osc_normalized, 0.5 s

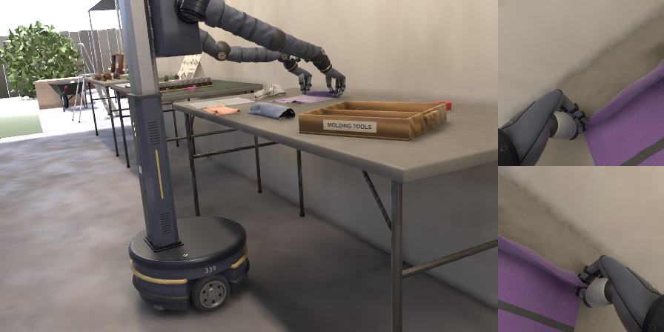R 752 -124 819, 2 5 -100, 100 1 2, 0, tips 15 44 123, 22 57 126, 4 54 124, -12 50 122, -28 52 109. L 751 111 821, 2 -5 -100, -100 -1 -2, 0, tips 13 -40 125, 20 -53 126, 4 -53 126, -12 -47 122, -28 -49 109. Base. Camera -622 -1959 1086, 43 87 -25, 89 -46 -8

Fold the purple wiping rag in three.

[0.069, -0.004, 0.012, -0.004, -0.126, 0.000, 0.62, -0.009, -0.151, 0.038, 0.003, 0.101, 0.022, 0.004, 0.059, 0.012, 0.000, 0.069, -0.001, -0.003, 0.075, 0.000, 0.064, 0.003, 0.013, 0.007, -0.133, -0.002, 0.73, -0.010, 0.161, 0.047, 0.010, -0.126, 0.023, -0.001, -0.083, 0.015, 0.000, -0.067, 0.000, 0.003, -0.066, 0.000, 0.000, 0.000, 0.000]
